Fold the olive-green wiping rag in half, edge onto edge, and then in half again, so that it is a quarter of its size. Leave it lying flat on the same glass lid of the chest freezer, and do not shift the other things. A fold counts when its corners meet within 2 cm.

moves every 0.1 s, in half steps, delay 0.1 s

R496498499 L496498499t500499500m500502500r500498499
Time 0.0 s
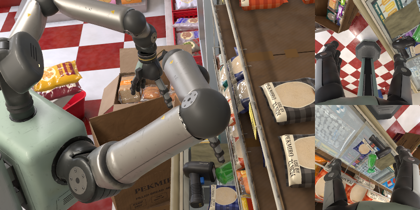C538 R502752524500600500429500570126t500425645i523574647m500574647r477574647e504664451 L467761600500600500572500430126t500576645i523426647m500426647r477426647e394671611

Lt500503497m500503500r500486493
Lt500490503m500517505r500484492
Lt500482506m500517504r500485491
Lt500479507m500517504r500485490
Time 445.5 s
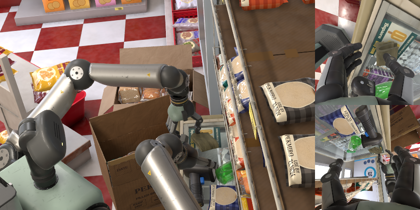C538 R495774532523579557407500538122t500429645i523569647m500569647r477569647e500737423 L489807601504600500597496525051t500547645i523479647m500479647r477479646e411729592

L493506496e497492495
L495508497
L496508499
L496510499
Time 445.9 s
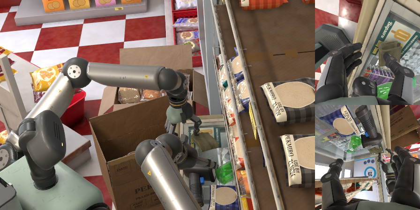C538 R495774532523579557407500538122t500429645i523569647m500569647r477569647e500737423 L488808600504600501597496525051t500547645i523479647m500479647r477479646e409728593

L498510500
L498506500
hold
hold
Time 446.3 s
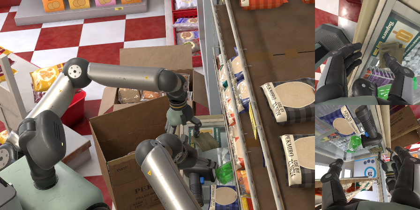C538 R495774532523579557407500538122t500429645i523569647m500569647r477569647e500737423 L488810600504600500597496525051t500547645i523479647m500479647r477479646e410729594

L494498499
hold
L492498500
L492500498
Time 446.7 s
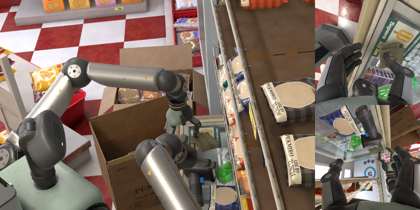C538 R495774532524579557407500538122t500429645i523569647m500569647r477569647e500737423 L488810599504600500597496525051t500547645i523479647m500479647r477479646e409728594

hold
L496498499
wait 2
L496498499
L494498499
L492498500
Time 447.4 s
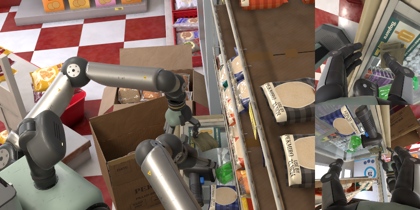C538 R495774532523579557407500538122t500429645i523569647m500569647r477569647e500737423 L487810599504600500597496525051t500547645i523479647m500479647r477479646e408728595

L492500500
L492500498
hold
L494498499
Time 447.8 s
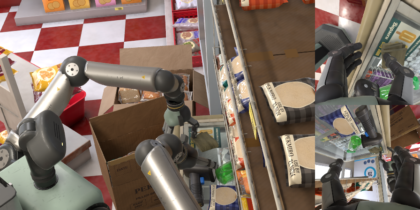C538 R495774532523579557407500538122t500429645i523569647m500569647r477569647e500737423 L486810599504600500597496525051t500547645i523479647m500479647r477479646e407728596

hold
hold
hold
L498496500
L496492499
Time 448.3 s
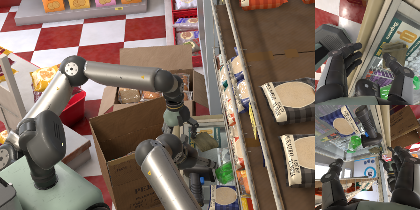C538 R495774532523579557407500538122t500429645i523569647m500569647r477569647e500737423 L486810599504600500597496525051t500547645i523479647m500479647r477479646e407728596

L496490499
L496490501
L496490501
L496490499
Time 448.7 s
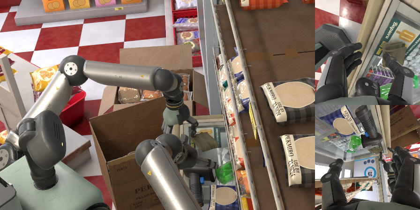C538 R495774532523579557407500538122t500429645i523569647m500569647r477569647e500737423 L485809599504600500597496525051t500547645i523479647m500479647r477479646e407727595

L496490499
L498490500
L498492500
L498492500
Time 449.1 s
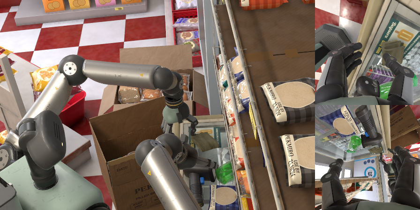C538 R495774532524579557407500538122t500429645i523569647m500569647r477569647e500737423 L485807599504600500597496525051t500547645i523479647m500479647r477479646e406726595

hold
hold
hold
L491498496499498504500
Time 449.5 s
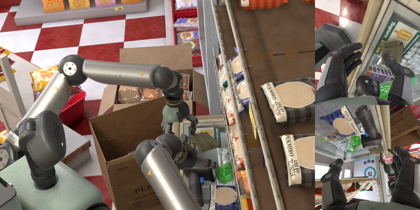C538 R495774532524579557407500538122t500429645i523569647m500569647r477569647e500737423 L485806599504600500597496525051t500547645i523479647m500479647r477479646e407726594

L485498493498498508500
L484498490498498508500
L483498492498496508500
L483502492498496508500
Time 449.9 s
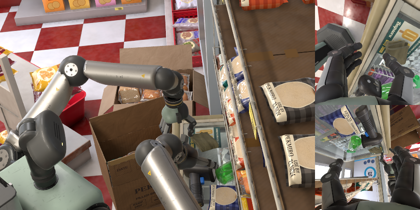C538 R495774532523579557407500538122t500429645i523569647m500569647r477569647e500737423 L483806598499600500596501527051t500547645i523479647m500479647r477479646e408726593

L485506493499498506500e506498491
L491512496e503498495
L496514499e502500498
L496516499e504504501
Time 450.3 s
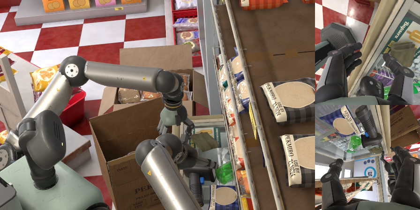C538 R495774532524579557407500538122t500429645i523569647m500569647r477569647e500737423 L481808596495600498596505528051t500547645i523479647m500479647r477479646e408725591

L498514500
L503510503
L509504506
hold
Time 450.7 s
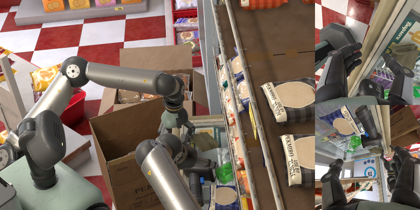C538 R495774532523579557407500538122t500429645i523569647m500569647r477569647e500737423 L482811597495600499596505528051t500547645i523479647m500479647r477479646e409726592

L500500500
hold
hold
L500498500
L502498500
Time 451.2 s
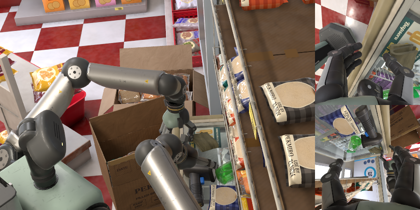C538 R495774532524579557407500538122t500429645i523569647m500569647r477569647e500737423 L483811597495600498596505528051t500547645i523479647m500479647r477479646e410727591

L502498502
hold
L500500502
L502500500
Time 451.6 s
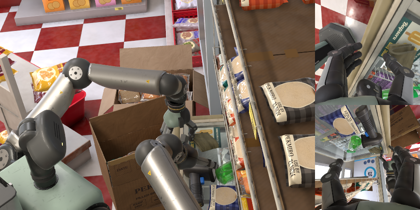C538 R495774532524579557407500538122t500429645i523569647m500569647r477569647e500737423 L483811597495600498596505528051t500547645i523479647m500479647r477479646e411727590

hold
hold
hold
L498498502
L502500502
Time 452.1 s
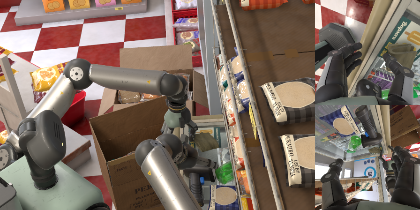C538 R495774532524579557407500538122t500429645i523569647m500569647r477569647e500737423 L484811597495600498596505528051t500547645i523479647m500479647r477479646e411727590

L502500502
L502500502
hold
L498500500
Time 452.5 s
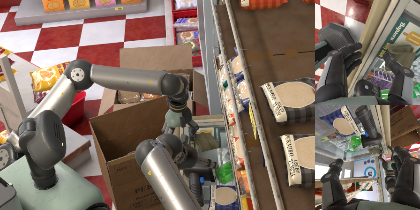C538 R495774532524579557407500538122t500429645i523569647m500569647r477569647e500737423 L485812598495600498596505528051t500547645i523479647m500479647r477479646e412728590

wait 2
L491496496
L485490495
L486484497
L492482498501500496500
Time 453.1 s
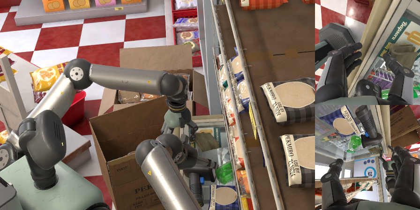C538 R495774532523579557407500538122t500429645i523569647m500569647r477569647e500737423 L484811597495600498596505528051t500547645i523479647m500479647r477479646e411727590

L496482499
L498482502501500496500
L503486503501500496500
L509490504501500496500
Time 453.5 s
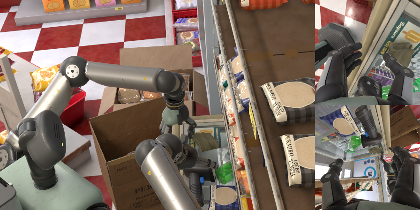C538 R495774532523579557407500538122t500429645i523569647m500569647r477569647e500737423 L483807597497600499596503528051t500547645i523479647m500479647r477479646e408725591

L513494507501502496500
L513498507501502496500
L513500507501502496500
L513500507501502496500
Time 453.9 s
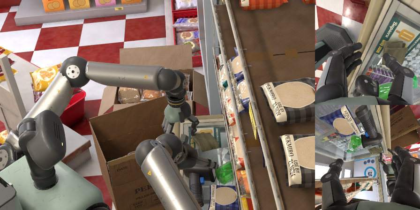C538 R495774532523579557407500538122t500429645i523569647m500569647r477569647e500737423 L486806598500600500596500527051t500547645i523479647m500479647r477479646e409725590

L513498507501504496500
L513498507501502496500
L507498504
L500500500500500498500
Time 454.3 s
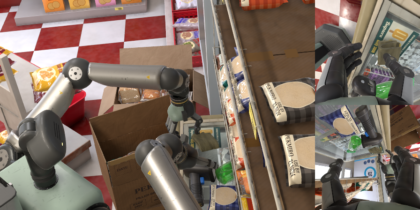C538 R495774532524579557407500538122t500429645i523569647m500569647r477569647e500737423 L489806600502600500597498526051t500547645i523479647m500479647r477479646e411726589

hold
hold
L498504500
L498510500
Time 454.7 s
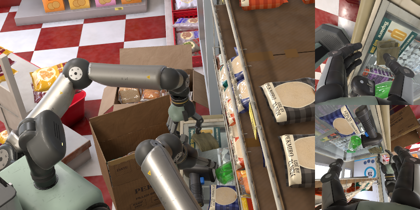C538 R495774532524579557407500538122t500429645i523569647m500569647r477569647e500737423 L490806600503600500597497526051t500547645i523479647m500479647r477479646e411726589

L496512501
L496512501
L498512502
L498510502
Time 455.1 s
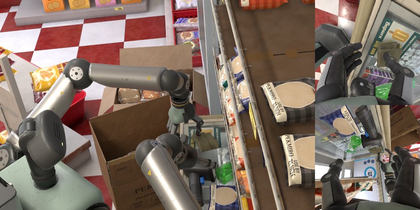C538 R495774532523579557407500538122t500429645i523569647m500569647r477569647e500737423 L490809600503600500597497526051t500547645i523479647m500479647r477479646e411728591

hold
L496500499
hold
hold
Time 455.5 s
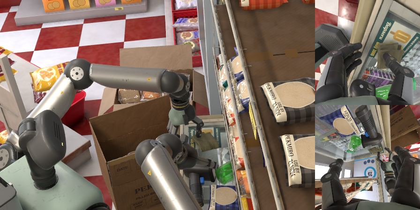C538 R495774532523579557407500538122t500429645i523569647m500569647r477569647e500737423 L490811600503600500597497526051t500547645i523479647m500479647r477479646e411728591

L496498499
L492498498
L490498498
L490500498
L492498498
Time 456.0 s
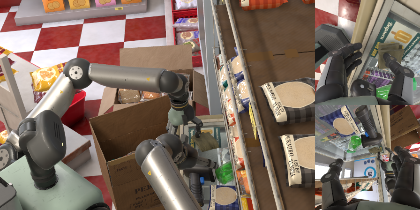C538 R495774532523579557407500538122t500429645i523569647m500569647r477569647e500737423 L489811600503600500597497526051t500547645i523479647m500479647r477479646e410728592

L492498498
L490498498
L490498498
hold
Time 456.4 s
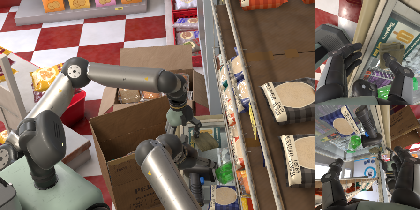C538 R495774532523579557407500538122t500429645i523569647m500569647r477569647e500737423 L488811600503600500597497526051t500547645i523479647m500479647r477479646e409727593

hold
hold
L494500499
hold
L492498498
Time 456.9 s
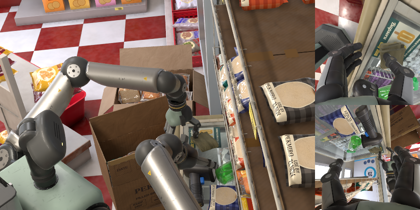C538 R495774532523579557407500538122t500429645i523569647m500569647r477569647e500737423 L487811599503600500597497526051t500547645i523479647m500479647r477479646e408727593

L492498498
L492498498
L494498499
hold
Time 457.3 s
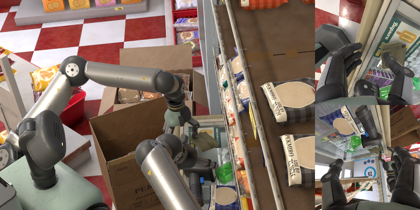C538 R495774532523579557407500538122t500429645i523569647m500569647r477569647e500737423 L486811599503600500597497526051t500547645i523479647m500479647r477479646e408727594

L496500499
hold
hold
L496494499
L496490499
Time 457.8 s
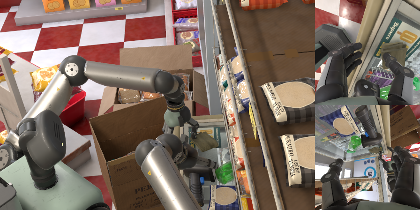C538 R495774532523579557407500538122t500429645i523569647m500569647r477569647e500737423 L486811599503600500597497526051t500547645i523479647m500479647r477479646e407727594

L496488499
L496490501
L498490502
L500490502
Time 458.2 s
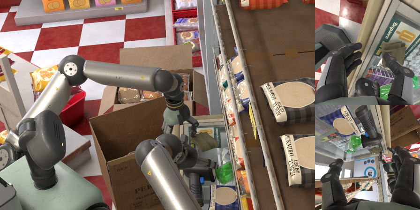C538 R495774532524579557407500538122t500429645i523569647m500569647r477569647e500737423 L486809599503600500597497526051t500547645i523479647m500479647r477479646e407726594

L502490500
L502490500
L502490500
L502490502
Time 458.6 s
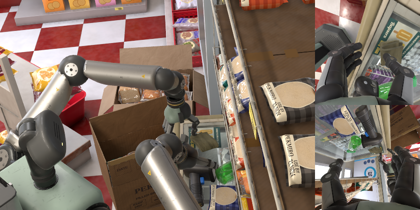C538 R495774532524579557407500538122t500429645i523569647m500569647r477569647e500737423 L487807599503600500597497526051t500547645i523479647m500479647r477479646e407725593

hold
hold
hold
L494504499
L493508496
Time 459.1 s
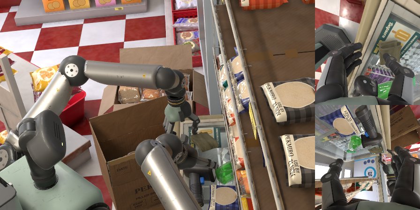C538 R495774532524579557407500538122t500429645i523569647m500569647r477569647e500737423 L487806600503600500597497526051t500547645i523479647m500479647r477479646e408725592

L493508496
L494508499
L496510499
L496510499
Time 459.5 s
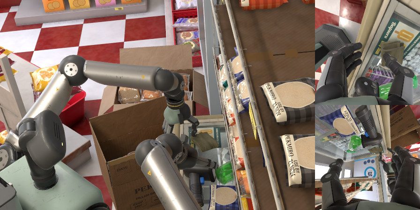C538 R495774532524579557407500538122t500429645i523569647m500569647r477569647e500737423 L486808599503600501597497526051t500547645i523479647m500479647r477479646e407726593

L496510499
L498510500
hold
hold
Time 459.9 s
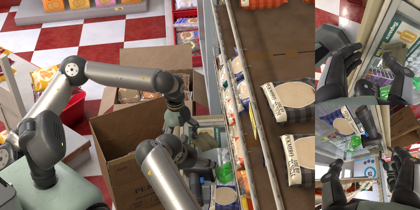C538 R495774532524579557407500538122t500429645i523569647m500569647r477569647e500737423 L486811599503600500597497526051t500547645i523479647m500479647r477479646e407727594

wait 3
L500500502
L502500502
L502498500
L502498500
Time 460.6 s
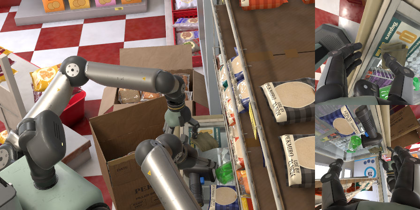C538 R495774532524579557407500538122t500429645i523569647m500569647r477569647e500737423 L487811599503600500597497526051t500547645i523479647m500479647r477479646e408727594

L502498500
L502498500
L502498500
L502500502
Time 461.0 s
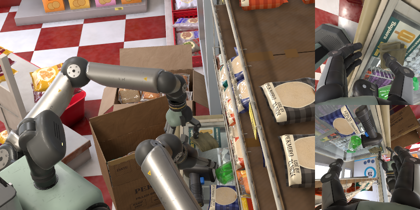C538 R495774532524579557407500538122t500429645i523569647m500569647r477569647e500737423 L488811599503600500597497526051t500547645i523479647m500479647r477479646e409727593

hold
L498498500
L498498500
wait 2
L498502500
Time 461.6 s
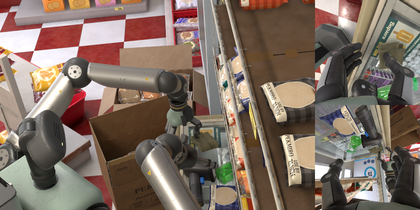C538 R495774532524579557407500538122t500429645i523569647m500569647r477569647e500737423 L488811600503600500597497526051t500547645i523479647m500479647r477479646e410728593

L498504500
L498504500
L496504499
hold
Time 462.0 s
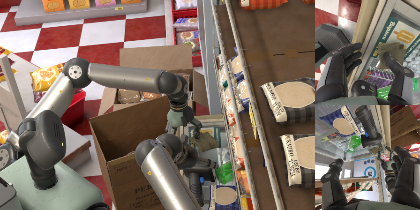C538 R495774532524579557407500538122t500429645i523569647m500569647r477569647e500737423 L489812600503600500597497526051t500547645i523479647m500479647r477479646e410728593

hold
hold
L502500500
L506500499
L507498497
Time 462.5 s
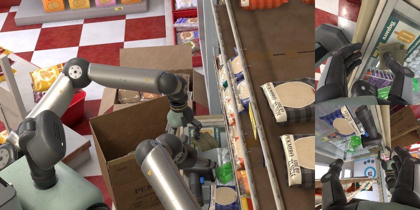C538 R495774532524579557407500538122t500429645i523569647m500569647r477569647e500737423 L489812600503600500597497526051t500547645i523479647m500479647r477479646e410729593

L506498499
L506498499
L507498497
L506498499
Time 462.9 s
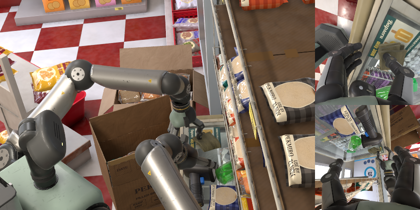C538 R495774532524579557407500538122t500429645i523569647m500569647r477569647e500737423 L491812599503600500597497526051t500547645i523479647m500479647r477479646e412729591

L504500499
L502500498
L500498500
hold
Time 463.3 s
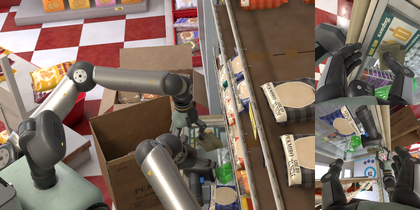C538 R495774532524579557407500538122t500429645i523569647m500569647r477569647e500737423 L493813599503600500597497526051t500547645i523479647m500479647r477479646e414730590

hold
L496492499
L496488499
L498486500
